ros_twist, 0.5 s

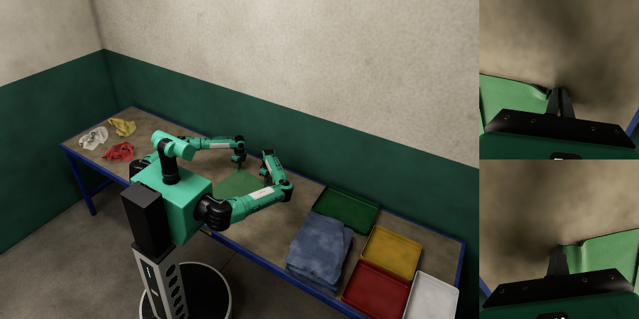R 714 -128 16, -4 0 -100, -100 4 4, 0. L 726 96 16, -4 0 -100, 100 -5 -4, 6. Base. Camera -679 -877 1470, 64 44 -63, 57 -82 0

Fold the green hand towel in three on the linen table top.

right_twist: {linear: {x: 0.022, y: -0.001, z: -0.001}, angular: {x: 0.01, y: -0.06, z: 0.00}}
right_gripper: {position: 0.000}
left_twist: {linear: {x: 0.021, y: -0.002, z: 0.002}, angular: {x: -0.01, y: -0.04, z: 0.00}}
left_gripper: {position: 0.007}
cmd_vel: {linear: {x: 0.000, y: 0.000}, angular: {z: 0.000}}
